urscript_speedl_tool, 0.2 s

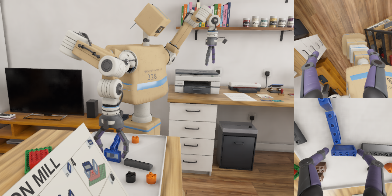R -122 398 793, 0 100 0, 93 0 -36, 75, tips 0 -46 146, 0 46 147. L 382 131 1448, 0 100 0, -50 0 -87, 126, tips 0 75 146, 0 -74 147. Base. Camera 437, 0 24 97, 100 -1 0

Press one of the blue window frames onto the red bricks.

speedl(in_tool([0.000, 0.001, 0.034, 0.00, 0.00, 0.00]), a=5) # right
rq_move(102) # right
set_thumb([0.000, 0.000, 0.000]) # right
set_index([0.000, 0.000, 0.000]) # right
speedl(in_tool([0.000, 0.000, 0.000, 0.00, 0.00, 0.00]), a=5) # left
rq_move(0) # left
set_thumb([0.000, 0.000, 0.000]) # left
set_index([0.000, 0.000, 0.000]) # left
set_base([0.000, 0.000, 0.00])
